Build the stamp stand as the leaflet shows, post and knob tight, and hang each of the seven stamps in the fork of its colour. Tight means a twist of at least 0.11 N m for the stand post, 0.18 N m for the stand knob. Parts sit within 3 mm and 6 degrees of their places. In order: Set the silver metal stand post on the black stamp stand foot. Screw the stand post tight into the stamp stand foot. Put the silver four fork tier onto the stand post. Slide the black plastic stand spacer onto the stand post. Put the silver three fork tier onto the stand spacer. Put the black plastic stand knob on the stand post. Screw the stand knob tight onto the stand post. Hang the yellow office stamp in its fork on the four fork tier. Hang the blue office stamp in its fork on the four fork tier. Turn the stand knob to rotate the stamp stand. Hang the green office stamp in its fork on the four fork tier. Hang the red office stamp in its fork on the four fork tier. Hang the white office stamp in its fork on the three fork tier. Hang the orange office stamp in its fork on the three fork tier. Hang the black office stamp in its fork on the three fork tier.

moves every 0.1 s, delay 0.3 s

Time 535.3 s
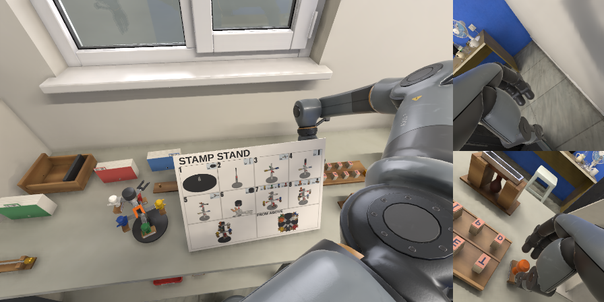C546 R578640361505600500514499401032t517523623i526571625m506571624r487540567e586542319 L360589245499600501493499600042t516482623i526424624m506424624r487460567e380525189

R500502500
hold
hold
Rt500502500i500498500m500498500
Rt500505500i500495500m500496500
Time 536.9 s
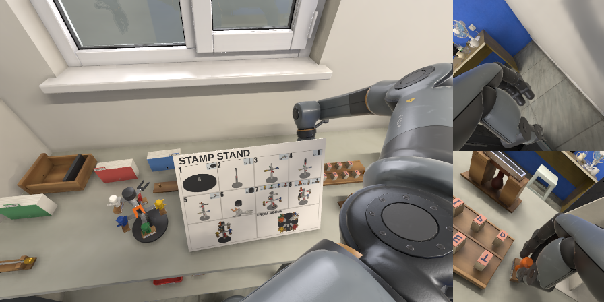C546 R578642361505600500514499401014t517530624i525560625m506561625r487540567e585543320 L360589245499600501493499600042t516482623i526424624m506424624r487460567e380525189

hold
Ri500495498m500497499r500500497
Rr500500497
Rr500500497
Rr500500497
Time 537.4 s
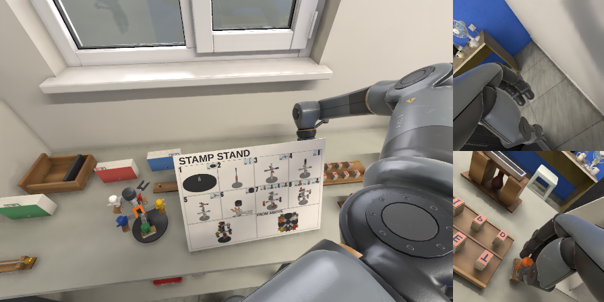C546 R578642361505600500514499401012t517531623i525559625m506560624r487540564e585543320 L360589245499600501493499600042t516482623i526424624m506424624r487460567e380525189

Rt500508498r500500497
Rm500497499
Rr500501498
hold
hold
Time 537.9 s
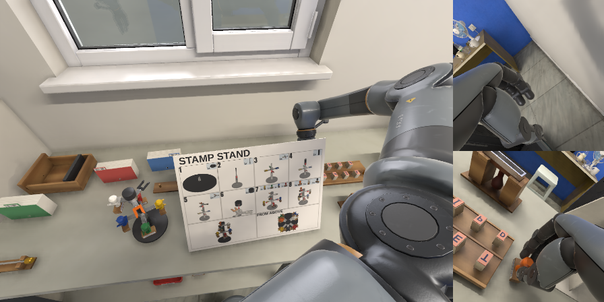C546 R578642361505600500514499401012t516531623i525559625m506560624r487540559e585543320 L360589245499600501493499600042t516482623i526424624m506424624r487460567e380525189

R500494500t501508498r500501499
R500487500
R500480500
R500474500
R502466504
R503461507m500496498r500501499
